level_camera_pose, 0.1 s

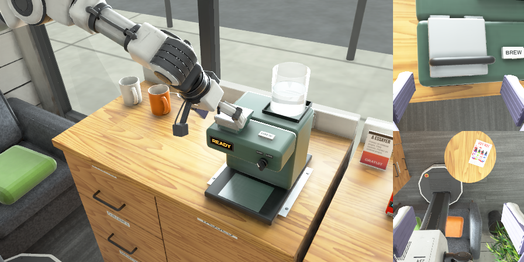R -528 62 168, 0 100 0, -56 0 -83, 96. L 34 450 663, 43 84 34, 77 -14 -63, 96. Camera 710, -4 59 81, 100 6 0
R368516292500600500444500417096 L509612416543584534577486437096

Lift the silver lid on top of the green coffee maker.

L511615417543584533576486437096
